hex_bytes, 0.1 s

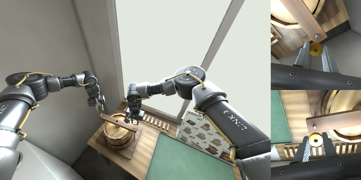R -1 571 357, 0 100 0, -94 0 33, 29. L -283 569 470, 0 100 0, -95 0 -31, 29. Base. Camera 863, 0 62 79, 100 0 0

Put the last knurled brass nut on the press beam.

7FE7FA7FC800800800FED802802805800800800FEF800800800
